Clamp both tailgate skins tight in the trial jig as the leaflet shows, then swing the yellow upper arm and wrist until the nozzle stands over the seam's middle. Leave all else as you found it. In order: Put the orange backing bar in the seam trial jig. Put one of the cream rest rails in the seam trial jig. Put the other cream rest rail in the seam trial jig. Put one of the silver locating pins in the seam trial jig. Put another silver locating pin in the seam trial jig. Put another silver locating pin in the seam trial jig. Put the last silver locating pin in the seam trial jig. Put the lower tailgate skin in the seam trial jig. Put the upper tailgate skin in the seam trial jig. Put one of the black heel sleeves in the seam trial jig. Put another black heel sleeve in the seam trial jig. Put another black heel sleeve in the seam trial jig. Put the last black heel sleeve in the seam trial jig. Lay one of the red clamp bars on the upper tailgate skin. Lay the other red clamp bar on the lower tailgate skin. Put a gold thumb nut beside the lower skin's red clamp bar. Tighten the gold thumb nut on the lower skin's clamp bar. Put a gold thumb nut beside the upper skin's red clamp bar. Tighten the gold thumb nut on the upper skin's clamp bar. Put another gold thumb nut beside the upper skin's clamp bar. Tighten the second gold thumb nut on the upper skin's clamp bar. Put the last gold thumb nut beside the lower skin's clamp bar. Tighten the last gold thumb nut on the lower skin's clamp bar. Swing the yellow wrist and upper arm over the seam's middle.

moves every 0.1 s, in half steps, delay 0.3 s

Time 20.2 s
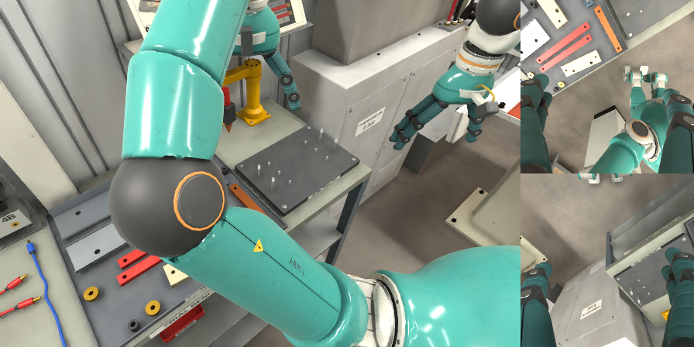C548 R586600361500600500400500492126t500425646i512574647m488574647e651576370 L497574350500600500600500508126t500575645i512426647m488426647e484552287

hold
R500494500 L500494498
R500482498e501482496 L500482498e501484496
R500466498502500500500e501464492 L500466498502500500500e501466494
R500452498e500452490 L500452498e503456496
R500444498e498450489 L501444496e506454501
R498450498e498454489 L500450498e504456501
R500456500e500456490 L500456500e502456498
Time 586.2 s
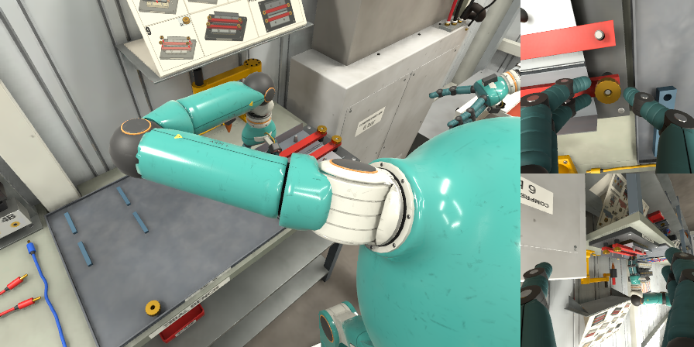C548 R633634430417556502498500400126t500425646i512574647m488574647e714633369 L501654396500600500412500453037t500528645i512473646m488474646e455586338

Li500504500
Lt500495500i500504500m500504500
Lt500495500i500504500m500504500
Lt500498500i500504500m500504500
Lt500501500i500504500m500504500
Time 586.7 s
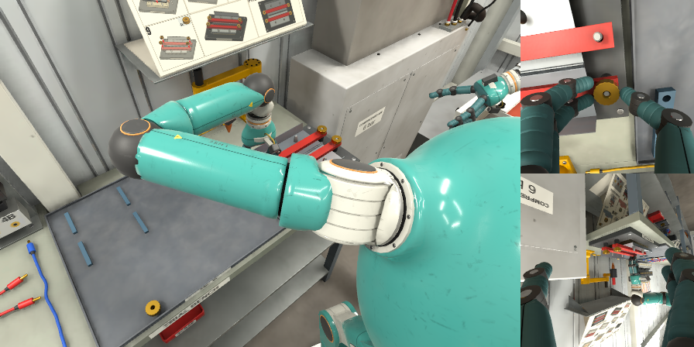C548 R633634430417556502498500400126t500425646i512574647m488574647e714633369 L501654395500600500412500453028t500523645i512477646m488477646e455586337

Li500504500m500504500
L500500500500504500500t500491498i500504499m500504499
L500500500500520500500t500477491i500513495m500513495
L500500500500542500500t500467483i500522490m500522490
L502500500500570500500t500467481i500524489m500524489
L502500498500592500500t500467482i500525489m500525489
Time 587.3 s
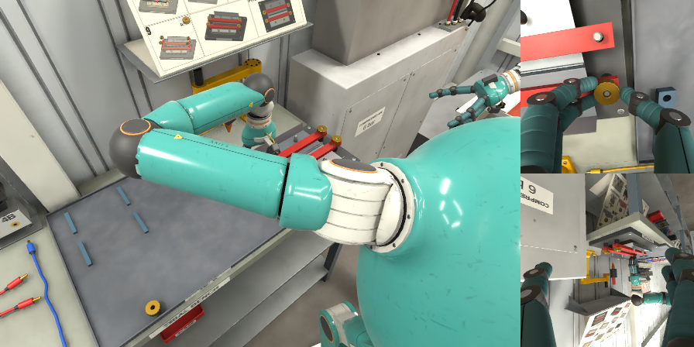C548 R633634430417556502498500400126t500425646i512574647m488574647e714633369 L501654395500600500410500456022t500521646i512481647m488482646e455586337

L502498498500602500500
L502500498500602500500
L503500496498602500500e500494502
L503498496498600500500e500492502
L503498496500602500500e500496500
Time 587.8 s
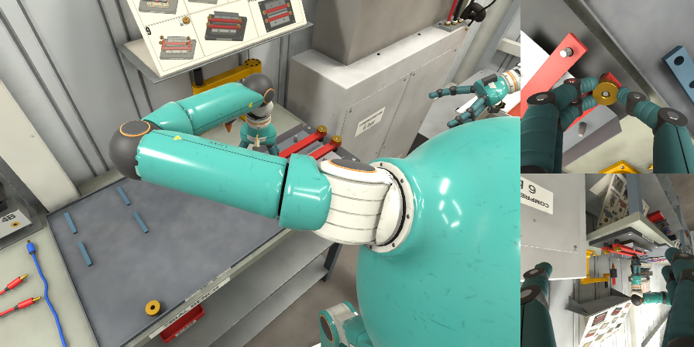C548 R633634431417556502498500400126t500425646i512574647m488574647e714633369 L501655395500600500408500539019t500519645i512482646m488483646e455587337

L501498496500598500500e500498500
L501498496500582500500
L501498496500558502500
L499498496500532502500
hold
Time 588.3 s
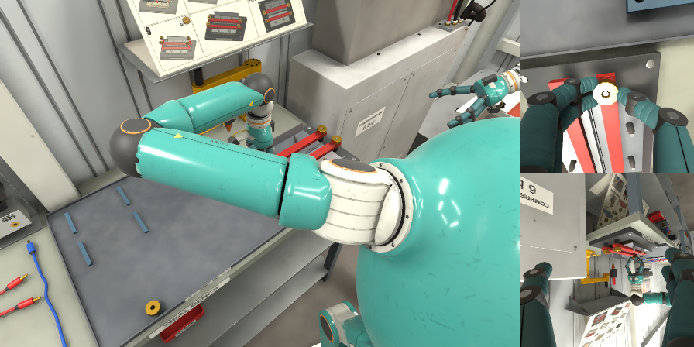C548 R633634430417556501498500400126t500425646i512574647m488574647e714633370 L502655395500600500466500594019t500519645i512482646m488483646e455586338

L499498496500502500500
hold
hold
L499496496500506500500
L499496496500514500500
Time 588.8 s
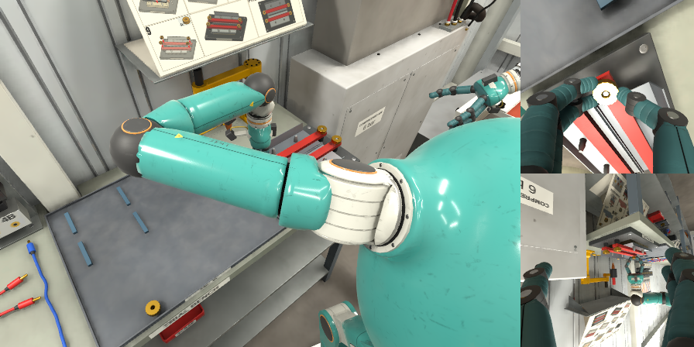C548 R633634431417556502498500400126t500425646i512574647m488574647e714633370 L502655395500600500487500599019t500519645i512482646m488483646e455586338

L499496496500524500500
L498496498500532500500
L498496498500534502500
L498496498500534502500
L498498498500534500500
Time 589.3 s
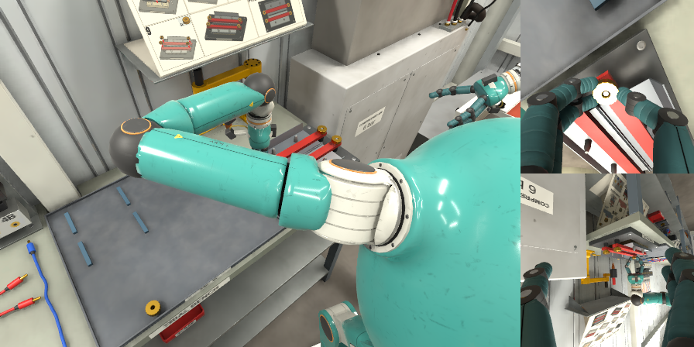C548 R633634431417556502498500400126t500425646i512574647m488574647e714633370 L502655395500600500501500600019t500519645i512482646m488483646e455586338

L498498498500536500500
L498498498500534500500
L496498497500532500500
L496498497500528500500
L496498497500520502500
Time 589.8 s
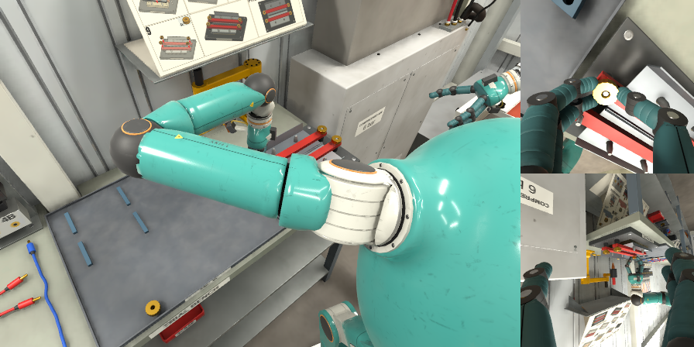C548 R633634430417556502498500400126t500425646i512574647m488574647e714633370 L502655395500600500533500594019t500519645i512482646m488483646e455587338

L496498497500510502500
hold
L496498497500500500500
hold
L496498497500500500500i500526488m500524489
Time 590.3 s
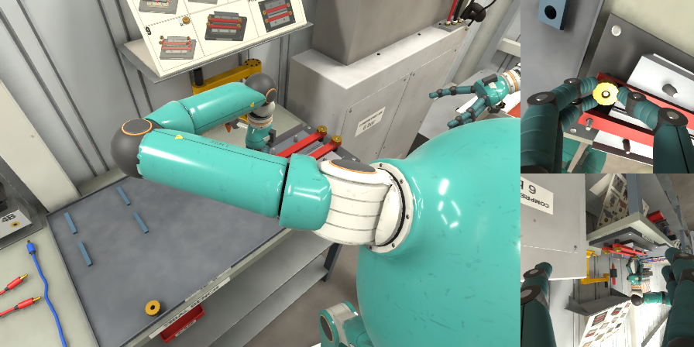C548 R633634431417556502498500400126t500425646i512574647m488574647e714633370 L502655395499600500550500586019t500519645i512482646m488483646e455587338

L496498497500504500500
L496498497500510500500
L496498497500518500500e500490498
L496498497500524502500
L496498497500526502500
L494496497500526500500
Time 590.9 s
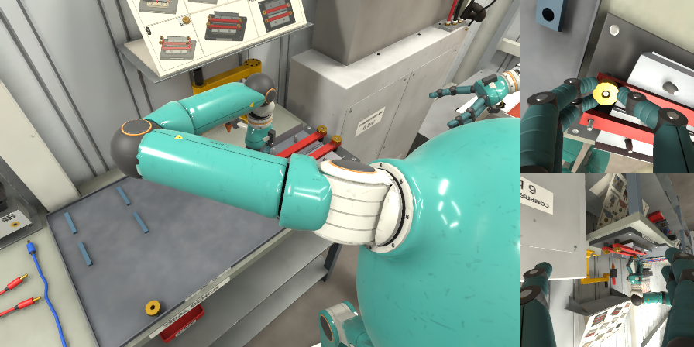C548 R633634430417556502498500400126t500425646i512574647m488574647e714633370 L502655395500600500556500583019t500519645i512482646m488483646e455586338

L494496497500522500500
L494496497500516500500
hold
hold
L496498499500506502500
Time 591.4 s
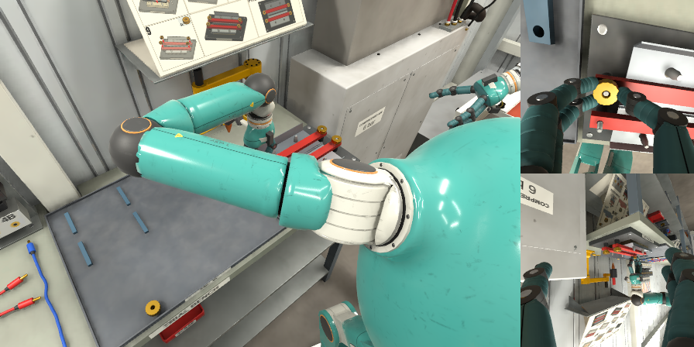C548 R633634431417556502498500400126t500425646i512574647m488574647e714633370 L502655395500600500573500568019t500519645i512482646m488483646e455586337

L496498499500516502500
L496498499500524500500
L496498499500530500500
L496498499500534500500
L496498499500536500500
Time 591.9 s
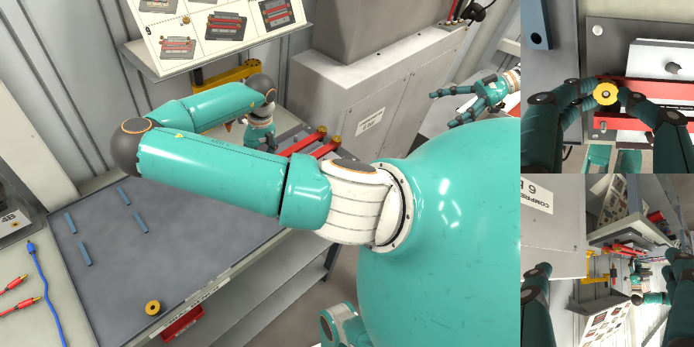C548 R633634430417556502498500400126t500425646i512574647m488574647e714633370 L502655395500600500580500560019t500519645i512482646m488483646e455586338

L496498499500534500500
L496496499500534502500
L496496499502534502500
L496498501502534500500
L496498501500528500500
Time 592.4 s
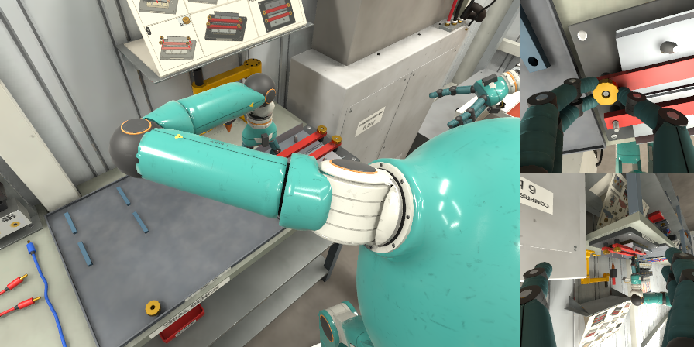C548 R633634430417556502498500400126t500425646i512574647m488574647e714633370 L502655395500600500596500529019t500519645i512482646m488483646e455586338

L496498501500520500500
hold
hold
hold
L496498501500506500500
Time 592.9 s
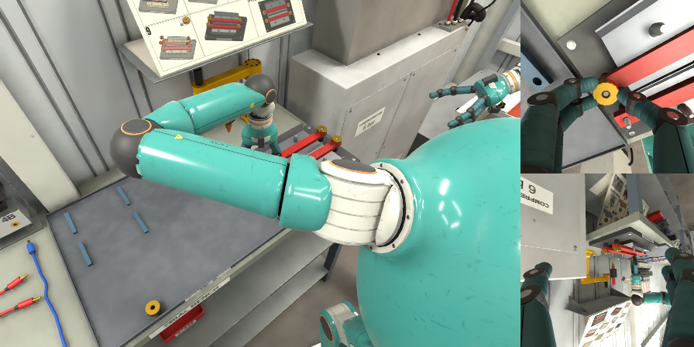C548 R633634430417556502498500400126t500425646i512574647m488574647e714633370 L502655395500600500600500507019t500519645i512482646m488483646e455586337

L496498499500514500500
L496498499500520502500
L496498501500524502500
L496498501500526500500
L496498501502526500500e499490496
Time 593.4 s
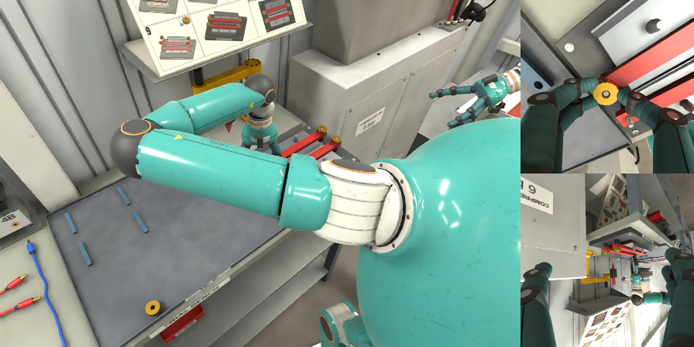C548 R633634430417556502498500400126t500425646i512574647m488574647e714633370 L502655395500600500600500500019t500519645i512482646m488483646e455587337

L496498499502522500500
L496498499500518500500
hold
hold
hold
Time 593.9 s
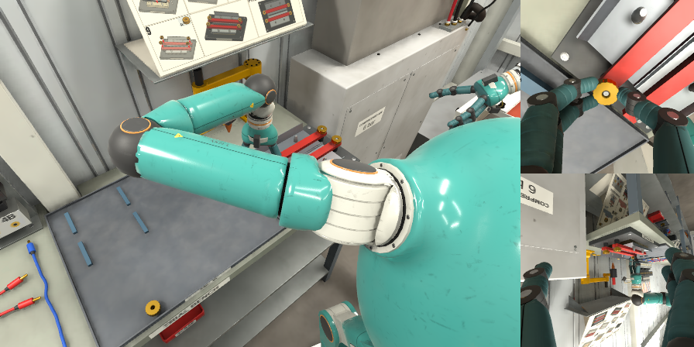C548 R633634430417556502498500400126t500425646i512574647m488574647e714633370 L502655395500600500597500477019t500519645i512482646m488483646e455586337

L496498499500506500500
L496498499500514500500
L496498499500520502500
L498498500500524502500
L498498500500528500500
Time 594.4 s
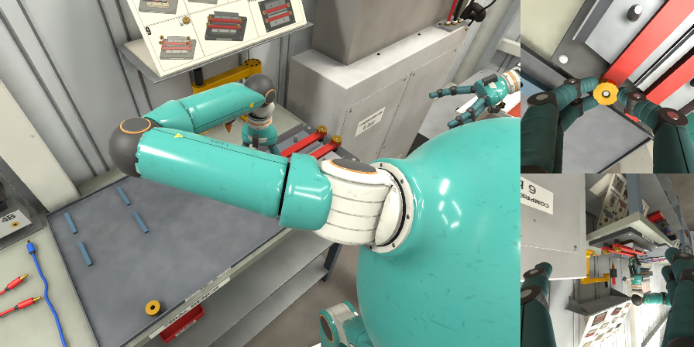C548 R633634430417556502498500400126t500425646i512574647m488574647e714633370 L501655394500600500596500473019t500519645i512482646m488483646e455586337

L498500500500528500500
L498500502500524500500
L498498502500518500500
hold
hold
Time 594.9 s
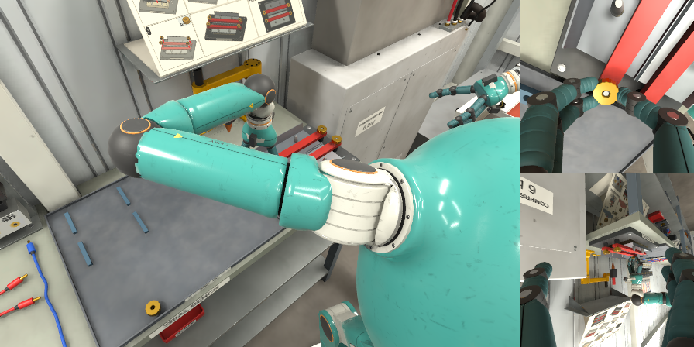C548 R633634430417556502498500400126t500425646i512574647m488574647e714633370 L501655394500600500588500452019t500519645i512482646m488484646e455586337

L500498502502506500500
L500498502502512500500
L500498502500518500500
L499498504500520500500
L499498504500518500500
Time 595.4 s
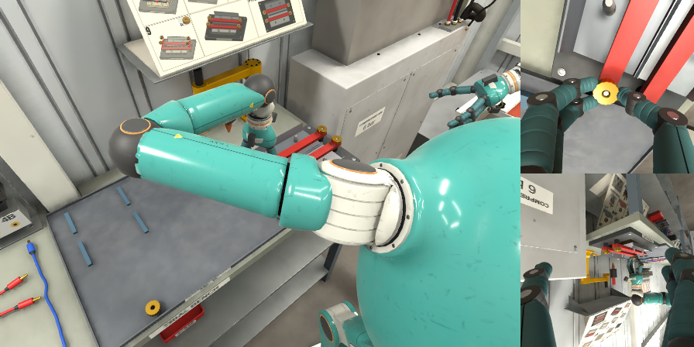C548 R633634430417556502498500400126t500425646i512574647m488574647e714633370 L501655394500600500584500446019t500519645i512482646m488484646e455586337

L500498502500514500500
hold
hold
L499498504502508500500
L499498504502512500500
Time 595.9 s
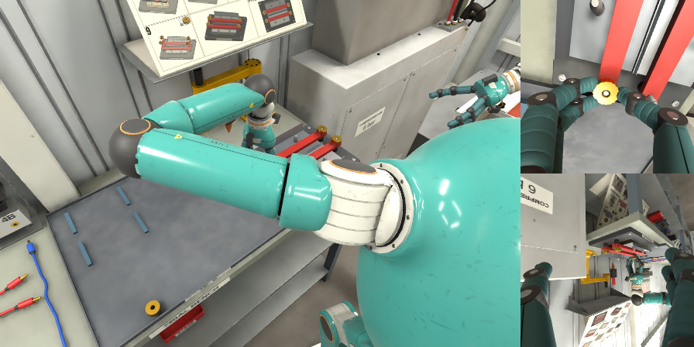C548 R633634430417556502498500400126t500425646i512574647m488574647e714633370 L501655394500600500576500435019t500519645i512481646m488484646e455586337

L499498504500516500500
L499498504500520500500
L501498504500520500500t500468483i500527487m500522490
L501498506502516500500
hold
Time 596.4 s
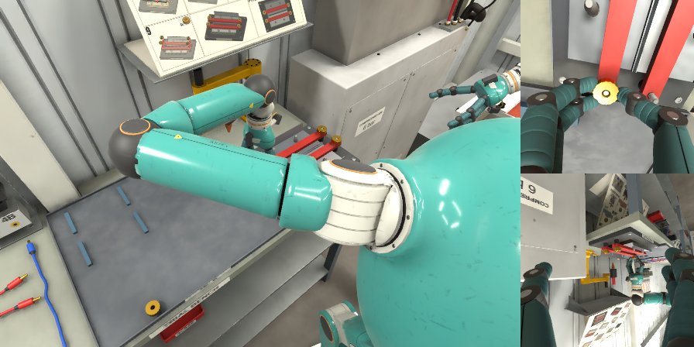C548 R633634430417556502498500400126t500425646i512574647m488574647e714633370 L501655394500600500571500429019t500519645i512481646m488484645e455586337

Li500529487m500519491
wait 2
Lt500483493i500515494m500510496
Lt500499500i500501500m500501500
Lt500501500i500499500m500499500
Lt500502500i500497500m500497500
Lt500502500i500496500m500496500
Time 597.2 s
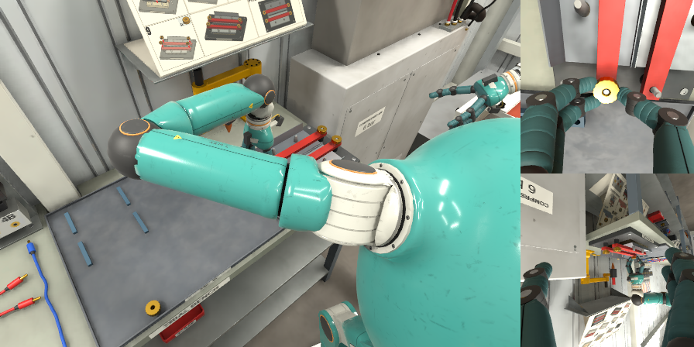C548 R633634430417556502498500400126t500425646i512574647m488574647e714633370 L501655394500600500565500424019t500519645i512480646m488486645e455586337

Lt500504499i500495500m500493500
Lt500504499i500497500m500492500
Li500498500
Lt500501500
Lm500499501
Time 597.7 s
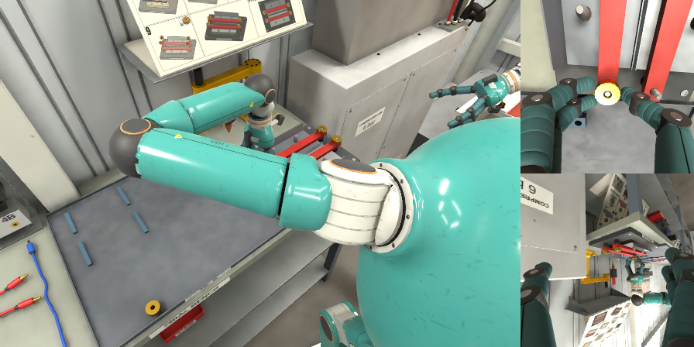C548 R633634430417556502498500400126t500425646i512574647m488574647e714633370 L501655395500600501564501423032t500526645i512476646m488478646e455586337

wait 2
L502502498t500496500i500504500m500505500
L502504498
L502504498i500504501m500505500
Lt500496500i500504500m500505500
Li500505500m500505500
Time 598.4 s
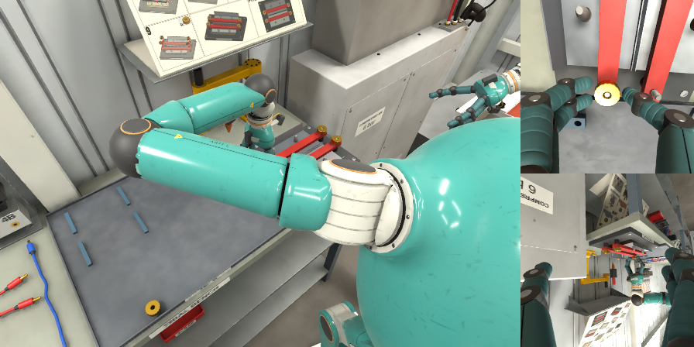C548 R633634430417556502498500400126t500425646i512574647m488574647e714633370 L501655395500600501564501423030t500524645i512477646m488477647e455586337

Lt500496501i500506500m500501500
Lt500501501i500505500
Lt500494498i500504498m500506498
Lt500481492i500514494m500517494
Lt500475488i500518492m500521492
Lt500477489
